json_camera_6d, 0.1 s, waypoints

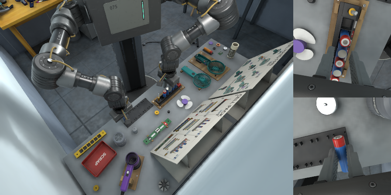R -118 116 971, 6 52 85, -74 60 -31, 17. L 116 -55 1007, 5 53 85, -68 -60 42, 28. Base. Camera 924, -6 -52 -85
{"right": {"position": [-0.118, 0.116, 0.971], "rotation": [0.675, 0.607, -0.420, -0.735, 0.600, -0.315], "gripper": 0.017}, "left": {"position": [0.116, -0.055, 1.007], "rotation": [-0.733, 0.597, -0.327, -0.678, -0.603, 0.421], "gripper": 0.028}, "base": [0.000, 0.000, 0.000]}

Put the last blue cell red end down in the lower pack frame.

{"right": {"position": [-0.098, 0.086, 0.929], "rotation": [0.520, 0.749, -0.410, -0.852, 0.492, -0.182], "gripper": 0.000}, "left": {"position": [0.111, -0.076, 0.960], "rotation": [-0.733, 0.594, -0.331, -0.678, -0.604, 0.419], "gripper": 0.033}, "base": [0.000, 0.000, -0.001]}
